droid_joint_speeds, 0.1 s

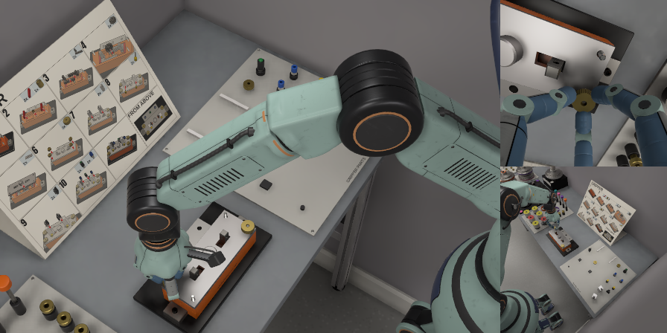R joints -36 40 83 -5 52 -41, 458 337 75, 0 0 -100, 18 98 0, 19, tips 0 -17 147, 15 9 147, -15 9 146. Torso joints 287. Base. Camera 47 704 1153, 32 -49 -81, -83 -56 0

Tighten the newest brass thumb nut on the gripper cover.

[0.02, 0.02, -0.03, 0.05, 0.02, 2.03, 0.97, 0.000, 0.000, 0.000, 0.000, 0.000, 0.000, 0.000, 0.000, 0.000, 0.000, 0.000, 0.000, 0.00]
